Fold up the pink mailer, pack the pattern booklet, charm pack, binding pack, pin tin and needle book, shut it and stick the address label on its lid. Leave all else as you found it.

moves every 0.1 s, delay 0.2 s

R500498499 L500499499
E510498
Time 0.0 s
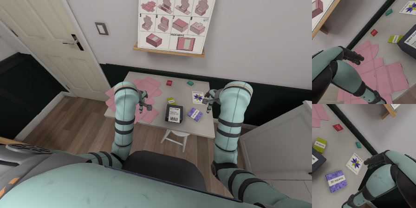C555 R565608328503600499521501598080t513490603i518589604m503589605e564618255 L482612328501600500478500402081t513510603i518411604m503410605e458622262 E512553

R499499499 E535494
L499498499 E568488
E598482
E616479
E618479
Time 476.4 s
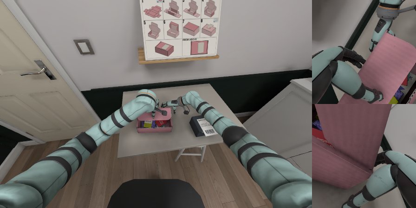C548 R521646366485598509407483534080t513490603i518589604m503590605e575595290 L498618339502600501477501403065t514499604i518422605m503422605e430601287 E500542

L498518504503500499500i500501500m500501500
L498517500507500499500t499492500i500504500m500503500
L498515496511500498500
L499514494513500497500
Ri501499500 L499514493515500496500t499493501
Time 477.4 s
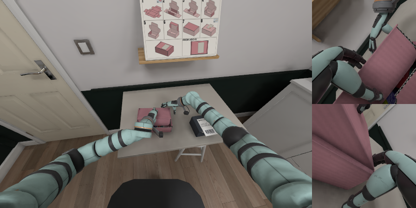C548 R521646366485598509407483534080t513490603i518588604m503590605e576595290 L497634338510593536478538410063t514499605i518422605m503423605e420610274 E500542

Ri500496501 Lt500499500i500502500m501500500
Ri500495501 Lt500497500i500504500m500501500
Ri500495501 Lt500493501i500505500m500502500
Ri500495502
L500501496501500500500t500497500i500502500m500501500
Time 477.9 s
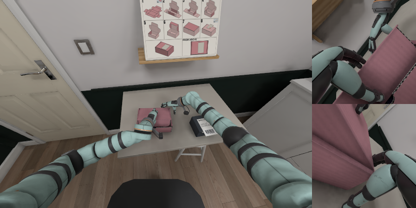C548 R521646366485598509407483534080t513490603i518584605m503590605e576595290 L497634338510592537478539410066t514501604i518422605m504423605e419611273 E500542

Ri500495501 L500503489502500499500t500501500i500499500m500499500
L500505487t500502500i500499500
L500505491498500501500t500502500i500499500m500499500
Ri501505499 L500506493496500501500t500505499i500499500m500499500e501499501
Ri501509498 L500507494495500501500t499506499i500499500m501499500
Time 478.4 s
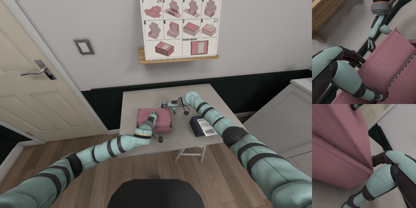C548 R521647366485599509407483534080t513490603i517579606m503590605e576595290 L497636335510592539478540411068t515500605i518419605m503420605e419612270 E500542

Ri500509498 L500508494496500501500t499509498i500494500m501493500
Ri500506499 L500509494t498507499i500493499m501491500
L500508495i501494498m501491500
L500507497
R501494502 L500505498
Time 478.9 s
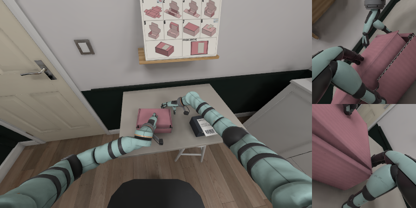C548 R521647366485598509407483534080t513490603i518589604m503590605e576595290 L497640332509594534478535409081t514510603i517410604m504409605e419613269 E500542

R502486506 L500503499
R507475506 L501498499m499501501
R515463503 L501490499m499502501
R519459495500502500500 L501479499m499503500
R519462485500504500500 L501468498i500499500m500503500e502495508
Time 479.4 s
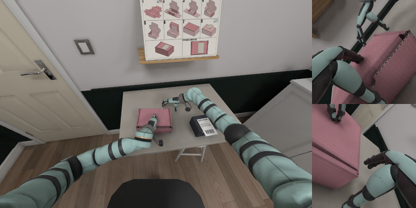C548 R523639368485599509407483534080t513490603i518589604m503590605e577593291 L497641331509594534478535409081t513511603i518411604m504407605e419614268 E500542

R519468475499507500500 L491468500499503500500
R519472467499510501500 L475477504498509501500
R516475463500511501500 L465484507498513502500
R515477463499511500500 L461486508498514501500e449464507
R513484465499512500500 L461486507497514501500
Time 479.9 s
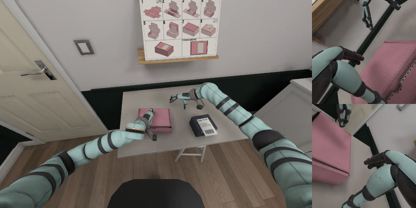C548 R534621357487598511413483546080t513490603i518589604m503590605e597589283 L490628333511594531469533411081t513511603i518411604m503410605e412609272 E500542

R510493467499514501500 L462485507497514501500
R508498467499516501500 L463485507497514501500
R507499467500516500500 L463485507497514501500
R504498474500512500500 L471487505498511500500
R502498488 L486493503499505500500
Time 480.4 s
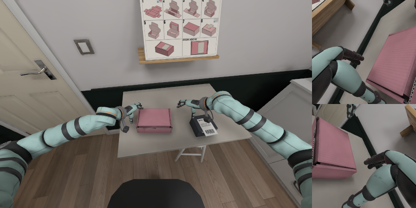C548 R541615338490598514428483568080t513490603i518589604m503590605e615586267 L470620336516596523445528421081t513511603i518411604m503410605e388587272 E500542

hold
R500500500
hold
R506499495503502502500t500505501i500495501m500494500 L499499499500504499500t500495501i500505501m500506500
R518500488508506504500t500510501i500489501m500489500 L496499502501511498500t500489501i500511501m500512500
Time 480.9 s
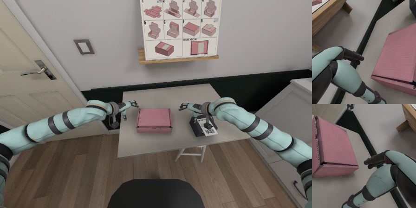C548 R542615334491599515434483573080t513490603i518589604m503590605e617587262 L465618338517596520440526425081t513511603i518411604m503410605e381577271 E500542

R526502483511509505500t500513501i500488501m500488500 L495498504502516497500t500487501i500513501m500512500
R528503483513509506500t500512500i500488500m500488500 L495498505503517496500t500487500i500512500m500512500
R528504485513509507500t500511500i500489500m500488500 L494499507503517495500t500488500i500511500m500512500
R527504485513509507500i500494500m500492500 L492500509502516496500t500488500i500511500m500512500
R527504484513509506500t500511500i500494500m500496500 L492499509503515497500t500487500i500512500m500512500e504506503
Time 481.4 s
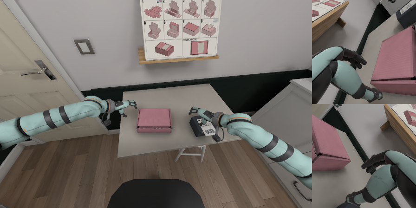C548 R553616328485593533446464576057t513504605i518574606m503575605e623590245 L463618340527595518425532442057t513496604i518426605m503425605e379570273 E500542

R528504484513510506500t500501500i500499500m500498500 L495498507503516496500t500488500i500512500m500512500e507520501
R527505482513510506500t500503500i500498500m500498500 L495498506502517495500t500490500i500513500m500512500e511525503
R524507478513510506500t501517497i500488498m500492499 L494498507503517495500t500490500i500512500m500512500e513522506
R522510474513510506500t500501500i500498500m500498500 L496499505503513497500t500490500i500506500m500506500
R521512470513510506500t500509498i500493499m500495499 L499499501501506499500t500497500i500505500m500505500
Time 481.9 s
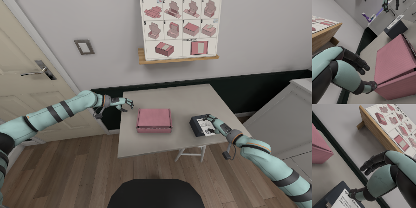C548 R568618319482580557465441573042t513513605i518567606m503568605e620596215 L460618345539591512414540469022t513479605i518445606m503444606e382573275 E500542

R520513468513510506500t499492501i500504501m500502501 Lt500496500
R520513467513510506500m500501500 L500498499500500500500t500493498i499507498m500504499
R515515475511508505500 Lt500498500i500501500m500501500
R508519489508505503500i500502500 Lt500499500i500499500
R503523501504503501500
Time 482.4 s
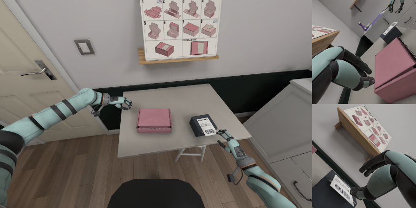C548 R579624305486564576484423562035t512516604i518563606m503565605e604600188 L459618346542590510412543478006t513471604i518452605m503451605e384577276 E500542

R500526510
R499520510
R500508504
R500500499500500500500
hold
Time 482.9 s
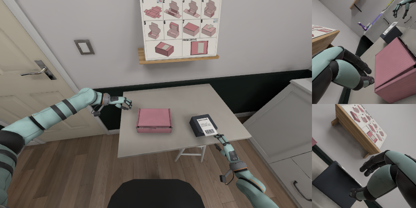C548 R581636305488558581489418557039t512513605i518565606m503565605e598606190 L459618346541590510412543478006t513470604i518452605m503451606e385577276 E500542

hold
hold
R500499500
R501499500
hold
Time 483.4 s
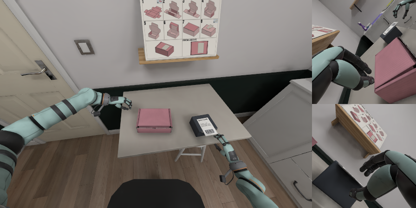C548 R581636305488558581489418557039t512513605i518565606m503565605e598606190 L459618346541590510412543478006t513470604i518452605m503451606e385577276 E500542

hold
hold
R499499507
R498500515
R497501518
R496500517
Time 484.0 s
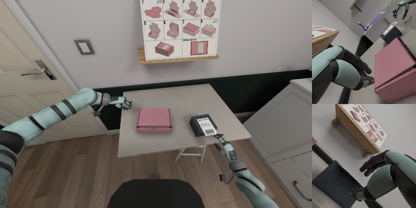C548 R581636307488558581489418556039t512513605i518565606m503565605e598607192 L459618346541590510412543478006t513470604i518452605m503451606e385577277 E500542

R496500516
R497500514
R498500508
hold
hold
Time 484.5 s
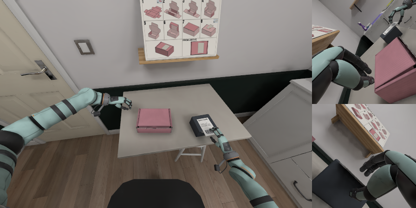C548 R579638317488557581489418556039t512513605i518565606m503565605e598612200 L459618346541590510412543478006t513470604i518452605m503451606e385577276 E500542

R500498499
Rt501504500i500497500m500498501
Rt501506500i500494500m500496501
Rm500495500
Rt500505500i500494500m500494500
Rt500505500i500494500m500494500
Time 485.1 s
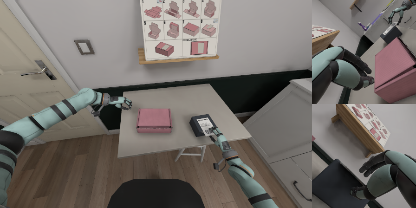C548 R579638317488558581489418557032t513517605i518561606m503563606e598612200 L459618346541590510412543478006t513470604i518452605m503451606e385577276 E500542

Rt500505500i500494500m500494500
Rt500505500i500494500m500494500
Rt500505500i500494500m500494500
Rt500505500i500494500m500494500
Rt500506500i500493500m500494500
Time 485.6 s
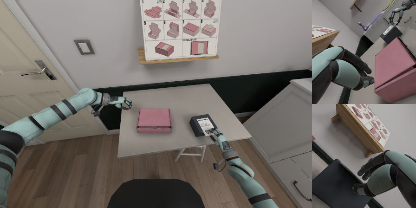C548 R579638317488558581489418557016t513524605i518553606m503554606e598612200 L459618346541590510412543478006t513470604i518452605m503451606e385577276 E500542

Rt500506500i500493500m500494500
Rt500506499i500498499m500494499
Rt500506500m500499499
Rt500503499i500496498m500497498
Rt500508497i499490497m501494497
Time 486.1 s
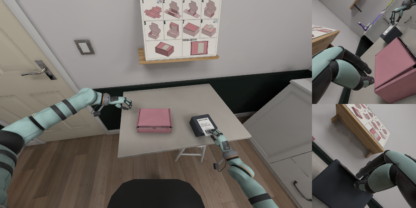C548 R579637317488557581489418556005t513530605i518547606m503548607e598612201 L459618346541590510412543478006t513470604i518452605m503451606e385577276 E500542

Ri499490498
Rt500508497
Rm500495498
Ri499491497
R501500499t501508497m500495498
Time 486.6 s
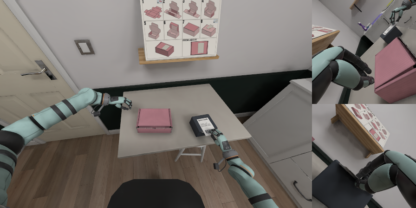C548 R579637318488557581489418556001t513532604i518545606m504547606e598612201 L459618346542590510412543478006t513470604i518452605m503451606e385577276 E500542

R501493497t501509497i499490496
R501485495t501510497i499489496m500495498
R502477490
R503471484t502511496i499490496
R502468484t502512495m500496498
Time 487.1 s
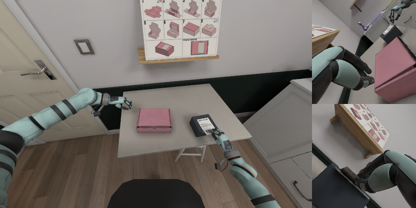C548 R579634317488558581489418557000t513534604i517543606m504544605e598611199 L459618346542590510412543477006t513470604i518452605m503451606e385577276 E500542

R502467486t502514494i499490495
R503462486
R503459486t503515494i500488495m501495498
R501474490t503516494i501486494
R500491496
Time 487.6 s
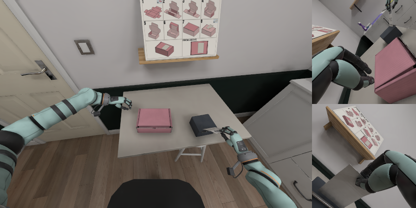C548 R580614308488558580489419557000t512535603i515543605m503544605e601604190 L459618346542590510412543478006t513470604i518452605m503451606e385577276 E500542

Rt503517492i501485493
Ri498487494m500494497
hold
hold
hold
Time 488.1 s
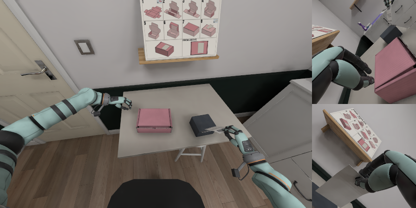C548 R580610307488558581489418557000t513535604i517542605m504544605e602602187 L459618346541590510412543478006t513470604i518452605m503451606e385577276 E500542

hold
hold
Re504497501
R500498499e507497501
Re508494502
hold
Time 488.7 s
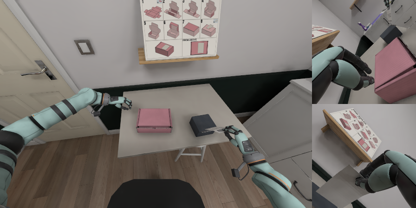C548 R580610307488558581489418557000t513535603i516542605m504543605e602602187 L459618346541590510412543478006t513470604i518452605m503451606e385577276 E500542

R500499499500500500500e515489504
Re529477510
Re537468516
R500499500e538464522
R487498507e524485527
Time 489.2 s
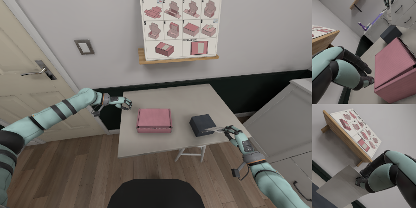C548 R580610307488558581489418556000t513535603i516542605m504543605e610595189 L459618346541590510412543478006t513470604i518452605m503451606e385577276 E500542

R469497517499499500500e509510534
R459496523e505519544 L499499499
R457494526499498499500e503519551
R457494527498497500500e498520554
R457494527e491522553
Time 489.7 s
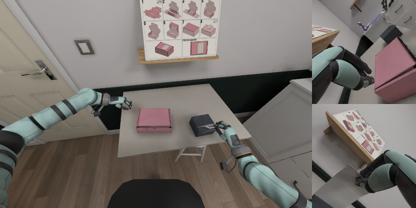C548 R569610314487558580489419557000t513535603i516542605m504543605e621592207 L459618346541591510412543478006t513470604i518452605m503451606e384577276 E500542

R456496523499501500500t503517493i500486494e480528549
R454497519499505500500e467535543
R453496518498507500500e455537539
R452496518498508500500e447534536
R452496517499508500500e441530532
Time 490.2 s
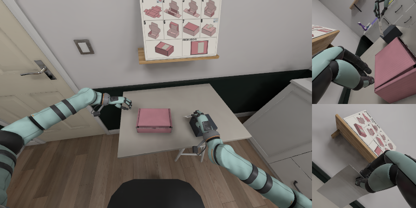C548 R545608328489560579490420559000t513535604i516542605m504543605e611607233 L459618346541591510412542477006t513470604i518452605m503451606e384577276 E500542

R452497517499508500500e437525527
R452498516498508500500e435518524
R453498516498508500500e438509525
R453498516499508500500e449498534
R454498517499509500500e458487543
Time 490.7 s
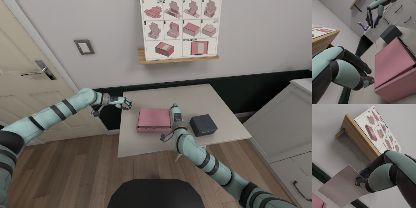C548 R519608338502563578500422563000t513535604i516542605m504543605e579622249 L459618346541590510412543478006t513470604i518452605m503451606e385577276 E500542

R469504512499506500500e476485536 L514500503
R489513505e496492517 L533503508
R501518499e504499502 L543504511
R503518495e503502496 L544504511
R502516491e503503493 L543504510
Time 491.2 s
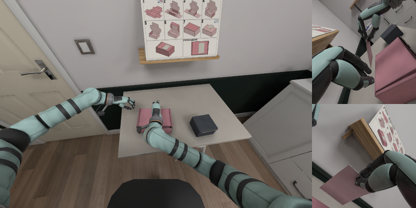C548 R500610345512564576507423564000t513535604i516542605m504543605e562619266 L464619347542590510412543478006t513470604i518452605m503451606e389578280 E500542

R501515487498500500500e503504491 L541504510
R502515486497500500500 L541504509
R503516486496500501500 L542504509
R503516487496500501500 L537508507
R503517489495500501500 L529513504
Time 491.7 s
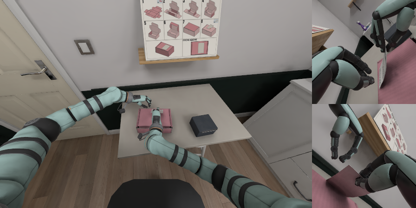C548 R501622341512566574507425566000t513535604i516542605m504543605e563621261 L489623354542590509412543478006t513470604i518452605m503451606e405581291 E500542

R502512493496500500500 L517518500
L506524496
R500499498 L500522495
L499515497
L500509498
